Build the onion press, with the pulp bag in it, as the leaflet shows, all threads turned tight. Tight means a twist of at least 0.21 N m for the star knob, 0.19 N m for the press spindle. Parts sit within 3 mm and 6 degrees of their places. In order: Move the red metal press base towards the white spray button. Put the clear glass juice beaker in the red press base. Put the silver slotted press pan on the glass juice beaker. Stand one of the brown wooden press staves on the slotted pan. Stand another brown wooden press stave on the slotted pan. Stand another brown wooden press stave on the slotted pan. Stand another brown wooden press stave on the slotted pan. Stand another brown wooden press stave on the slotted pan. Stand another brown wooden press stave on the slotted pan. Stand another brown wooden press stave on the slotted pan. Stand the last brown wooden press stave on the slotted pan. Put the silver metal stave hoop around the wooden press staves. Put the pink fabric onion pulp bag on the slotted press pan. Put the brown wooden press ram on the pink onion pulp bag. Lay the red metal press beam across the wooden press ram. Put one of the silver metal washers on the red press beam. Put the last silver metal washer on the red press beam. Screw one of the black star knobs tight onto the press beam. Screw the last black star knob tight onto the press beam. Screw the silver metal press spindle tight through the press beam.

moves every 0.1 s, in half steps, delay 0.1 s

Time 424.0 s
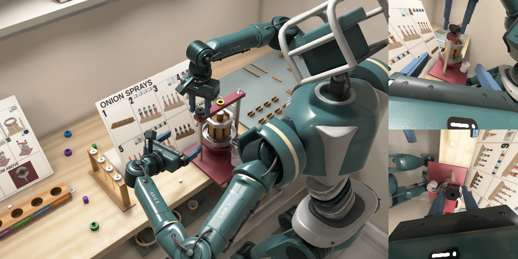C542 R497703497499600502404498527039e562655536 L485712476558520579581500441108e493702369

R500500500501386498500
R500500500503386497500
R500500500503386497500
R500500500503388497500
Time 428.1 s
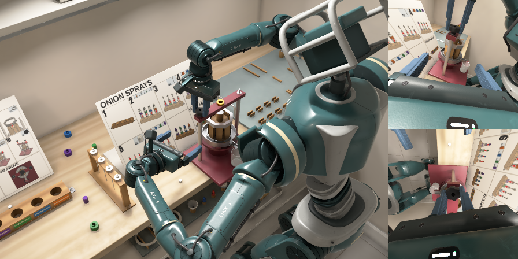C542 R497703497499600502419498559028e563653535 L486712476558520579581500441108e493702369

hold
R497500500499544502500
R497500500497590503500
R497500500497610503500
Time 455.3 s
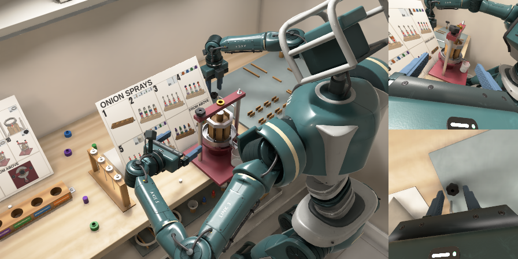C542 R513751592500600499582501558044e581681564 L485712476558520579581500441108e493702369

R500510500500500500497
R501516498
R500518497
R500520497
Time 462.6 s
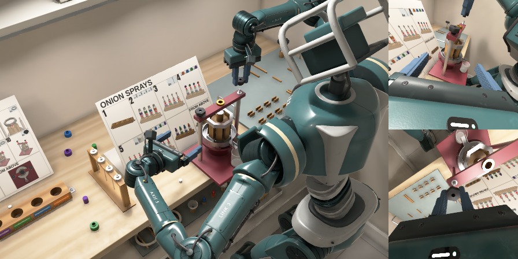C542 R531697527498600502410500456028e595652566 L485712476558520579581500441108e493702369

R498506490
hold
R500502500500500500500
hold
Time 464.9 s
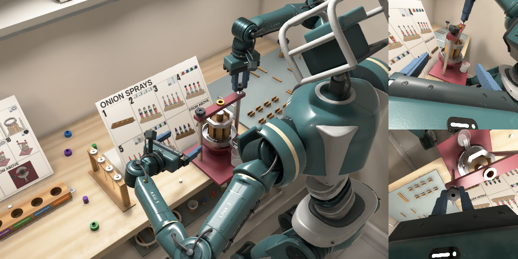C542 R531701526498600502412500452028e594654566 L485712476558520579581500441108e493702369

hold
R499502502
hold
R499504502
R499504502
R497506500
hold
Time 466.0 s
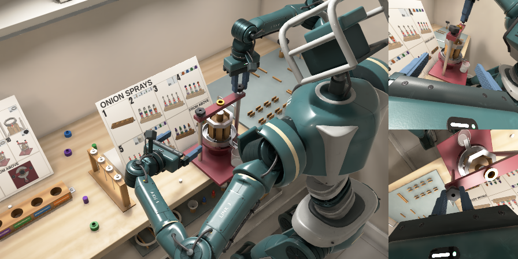C542 R531702526498600502412500452028e594655567 L485712476558520579581500441108e493702369

hold
R497500500500516500506
R498500499500536500500
R498500499500564503500e505480494
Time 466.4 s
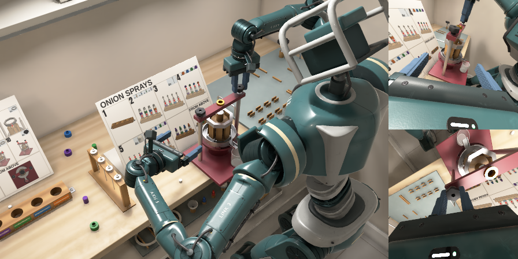C542 R531702526499600502407500463028e594654566 L485712476558520579581500441108e493702369

R498500499499590504500
R498500499497604503500
R500500500497606503500
R500500500497606503500e509470489
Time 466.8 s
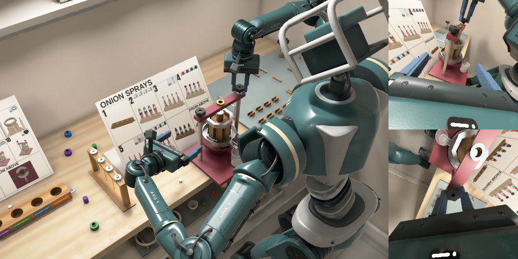C542 R531702526499600502405498532028e595650565 L485712476558520579581500441108e493702369

R500498500497606503500
R500498500497604503500
R500498500499606502500
R500498500499606502500
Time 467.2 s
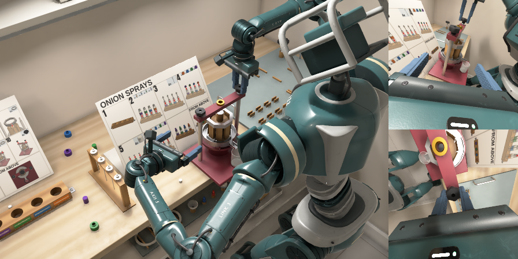C542 R531702526499600502454498589028e597644562 L485712476558520579581500441108e493702369

R500498500497606503500e507468482
R501498498499606502500
R501498498499606502500
R501498498497604503500
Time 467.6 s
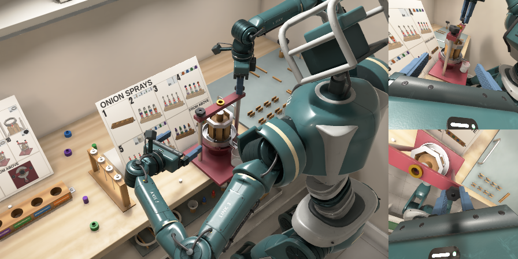C542 R531702526498600502529499596028e598638559 L485712476558520579581500441108e493702369

R501498498497606503500
R500498497499606502500e504466473
R500498497499606502500
R500498497497606503500
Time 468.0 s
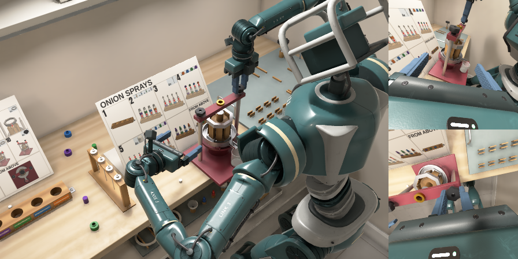C542 R531702526498600502588501548028e600631554 L485712476558520579581500441108e493702369

R500498497497600503500
R500498497499578502500
R500498497499550502500
R500498497499526502500
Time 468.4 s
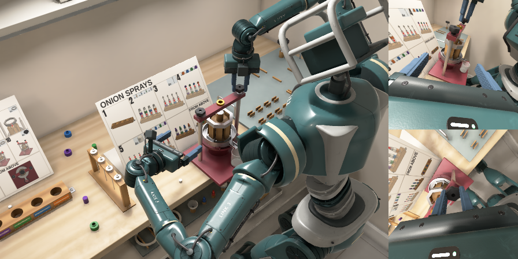C542 R531702526497600502600503492028e600627549 L485712476558520579581500441108e493702369

hold
hold
R500498497500498500514
R500498497500498500511
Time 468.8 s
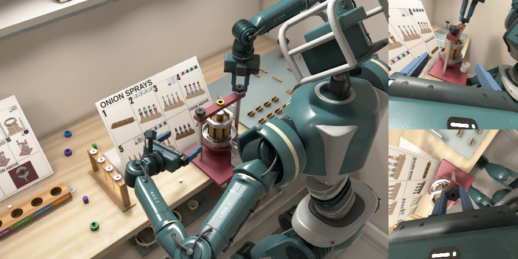C542 R531702526497600502599503488031e600626549 L485712476558520579581500441108e493702369

hold
hold
R499502502498496499500
R500500500500484500500e499502502
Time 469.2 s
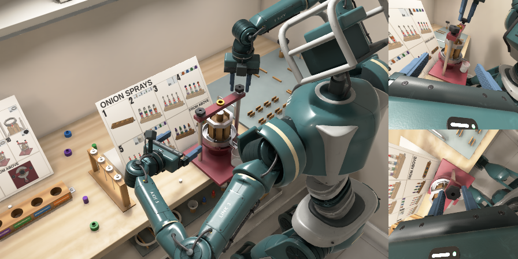C542 R531702526497600502599503490039e600627549 L485712476558520579581500441108e493702369

R500500500501466498500
R500500500501434498500
R500502500501404498500
R502500501501388498500
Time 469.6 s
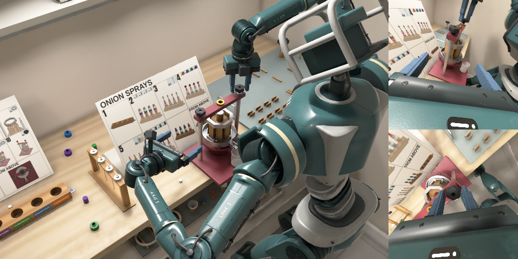C542 R531702526497600502594502534039e600630553 L485712476558520579581500441108e493702369

R500500500503386497500e494530526
R500500500503386497500
R500500500503388497500
R500500500503388497500
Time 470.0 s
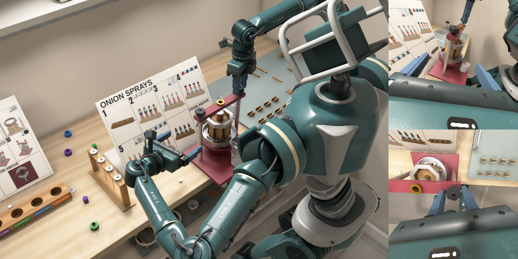C542 R531702526498600502539499592039e598637559 L485712476558520579581500441108e493702369

R500500500501386498500
R500500500501386498500e496528515
R500500500503388497500
R498500499503388497500
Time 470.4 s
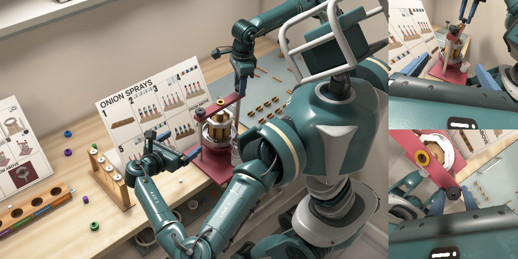C542 R531702526499600502459498591039e597644562 L485712476558520579581500441108e493702369

R498502499501386498500
R499502502501386498500e494526513
R502500501503386497500
R500500500504386498500
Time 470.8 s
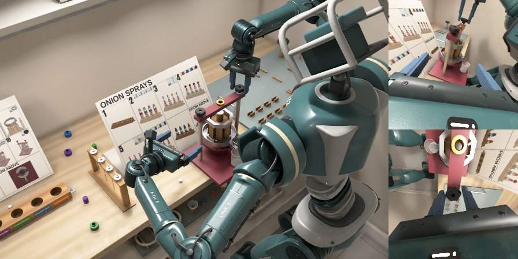C542 R531702526498600502405498531039e596650565 L485712476558520579581500441108e493702369

R500502500503386497500
R500500500503388497500e495522506
R500500500503386497500
R500500500503388497500
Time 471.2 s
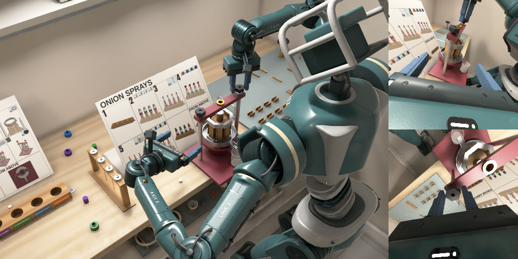C542 R531702526498600503413500451039e594655566 L485712476558520579581500441108e493702369

R500500500503388497500
R500500500503386497500e493518505
R500500500503386497500
R500500500503386497500
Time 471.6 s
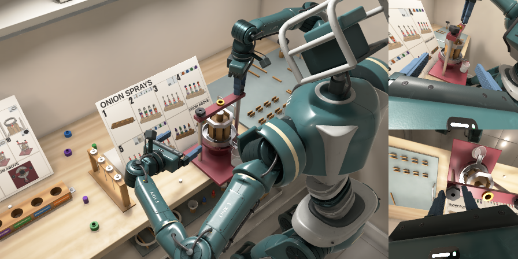C542 R531702526498600503477502403039e593660568 L485712476558520579581500441108e493702369

R500502500503392497500
R500500500501418498500
R500500500501446498500
R500500500500474500500
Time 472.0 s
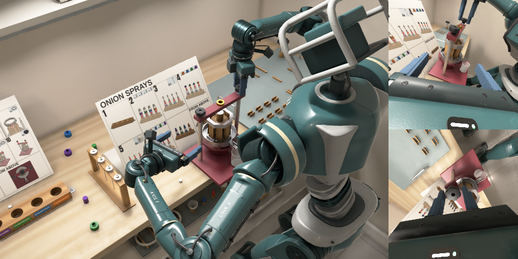C542 R531702526498600503537503407039e591663568 L485712476558520579581500441108e493702369

R498500499500492500500
R500500500
R500500500500502500497
hold
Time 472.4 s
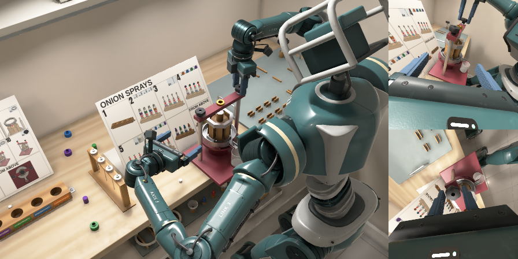C542 R531702526498600503540503408036e591664568 L485712476558520579581500441108e493702369

R500500500500500500497
hold
R500500500500500500497
hold
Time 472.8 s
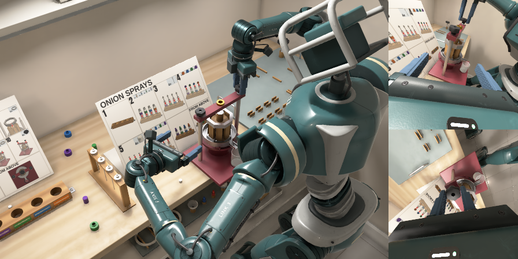C542 R531702526498600503540503408030e591664568 L485712476558520579581500441108e493702369

R500500500500500500497
hold
R500500500500500500497
hold
R500500500500500500497
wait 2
R500500500500516500497
R500500500500536500500e504488498
R500500500499568502500
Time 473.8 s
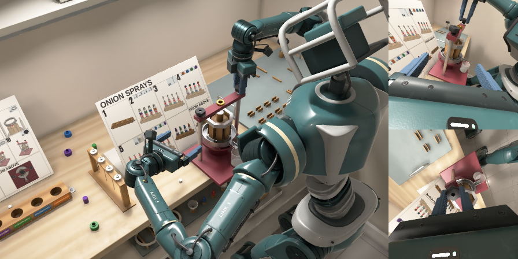C542 R531702526498600503533503406028e592663568 L485712476558520579581500441108e493702369

R500500500499596502500
R500500500497610503500
R501500498497612503500e508476496
R501500498497614503500
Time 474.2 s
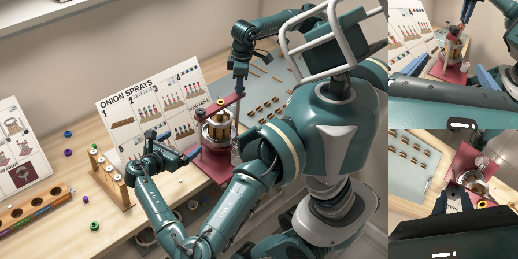C542 R531702526498600503466502406028e593659567 L485712476558520579581500441108e493702369

R500500497497614503500
R500500497496614502500
R500500497497614503500e506474492
R500500497497612503500
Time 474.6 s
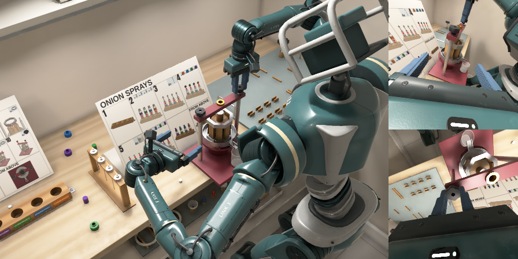C542 R531702526498600503407499462028e594654566 L485712476558520579581500441108e493702369

R500500497497612503500
R498500499497614503500e506472489
R498500499497612503500
R498500499497612503500
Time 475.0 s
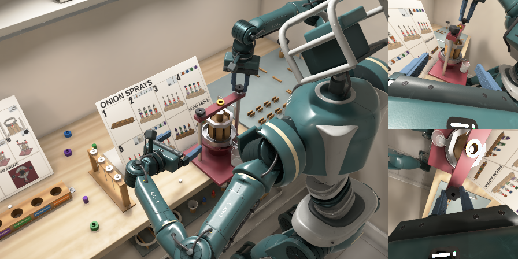C542 R531702526498600503409498542028e596648564 L485712476558520579581500441108e493702369

R497500497497614503500
R497500497497614503500e507468485
R497500497497614503500
R497500497497614503500
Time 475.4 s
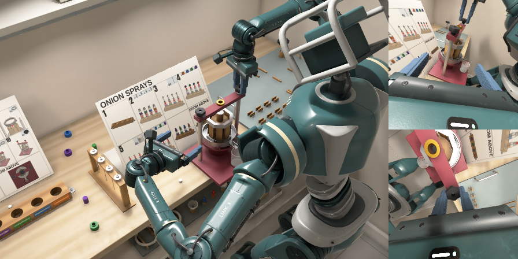C542 R531702526498600502470498595028e597642562 L486712476558520579581500441108e493702369

R497500497497612503500
R496500499497612503500e508468478
R497498500497614503500
R497498500497614503500
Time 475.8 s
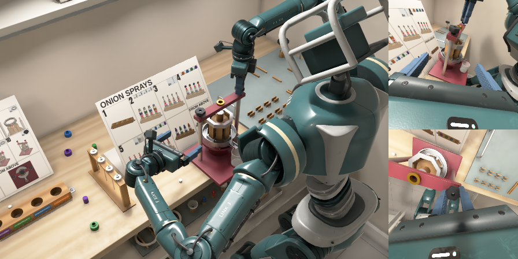C542 R531702526498600502549499587028e599636557 L486712476558520579581500441108e493702369

R497498500497614503500
R498498499497614503500
R498498499497608503500e504462467
R498498499499584502500
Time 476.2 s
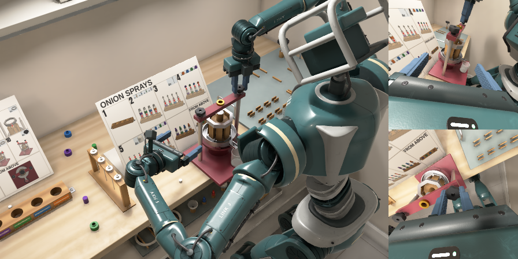C542 R531702526498600502597502522028e600629552 L485712476558520579581500441108e493702369

R500500500499552502500
R500500500500526500500
hold
hold
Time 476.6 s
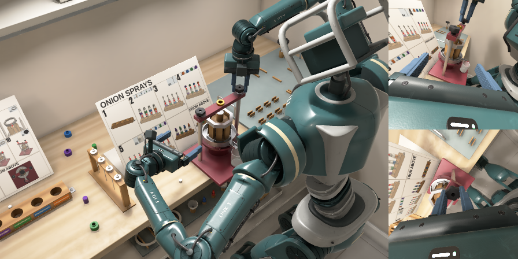C542 R531702526498600502599503489028e600627549 L485712476558520579581500441108e493702369

R500500500500500500514
R500500500500500500511
hold
hold
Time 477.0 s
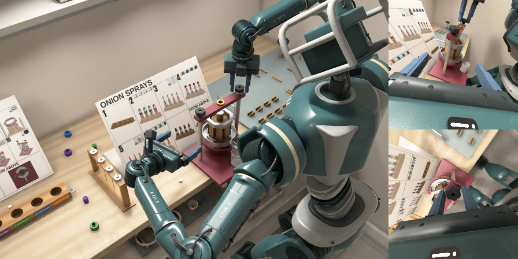C542 R531702526498600502599503489039e600627549 L485712476558520579581500441108e493702369

R500500500500496500500
R500500500500484500500
R499500502501466498500
R499500502501434498500
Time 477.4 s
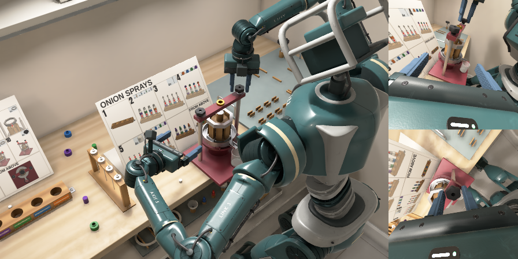C542 R531702526498600502600503496039e600627550 L485712476558520579581500441108e493702369

R500500500501404498500
R500500500501390498500
R500500500503386497500
R500500500504388498500
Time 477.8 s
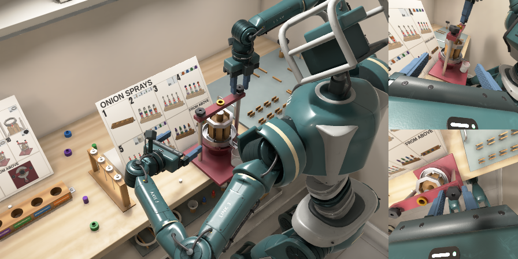C542 R531702526498600502572500569039e599635557 L485712476558520579581500441108e493702369

R500502500503388497500e495528519
R500500500503388497500
R500500500503386497500
R500500500501384498500
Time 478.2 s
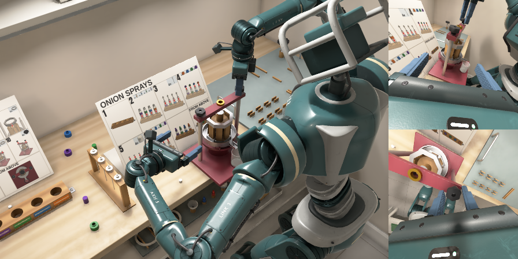C542 R531702526498600502499498600039e597641561 L485712476558520579581500441108e493702369

R500500500501386498500e495528516
R500500500503388497500
R500500500503388497500
R500502500503388497500
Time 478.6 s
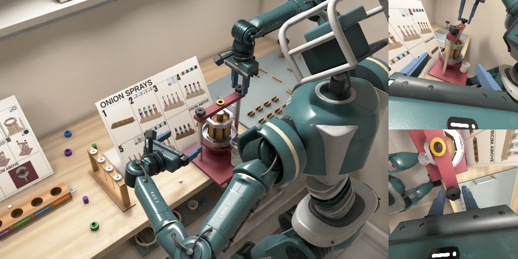C542 R531702526499600502433497574039e596646563 L485712476558520579581500441108e493702369

R499502502503386497500e495524509
R500500500503386497500
R500500500501386498500
R500500500503388497500
